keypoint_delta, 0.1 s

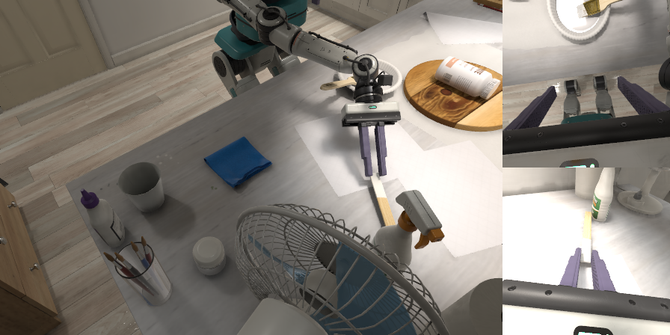R 272 623 497, 2 51 -86, -100 0 -2, 21. L 228 436 1044, 0 100 0, -79 0 -62, 128. Camera 658, -3 77 64, 100 4 0

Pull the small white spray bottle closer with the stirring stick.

R500498508462502500503502504 L500500500
